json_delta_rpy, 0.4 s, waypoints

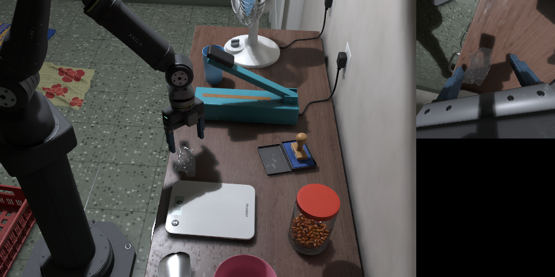R 370 321 861, 15 -4 -99, 4 100 -4, 90. Camera 1104 -221 1759, -55 46 -70, 64 77 0

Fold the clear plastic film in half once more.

{"arm": {"position": {"x": -17.8, "y": 6.4, "z": -5.8}, "rotation": {"roll": 1.7, "pitch": -3.8, "yaw": -25.1}}}
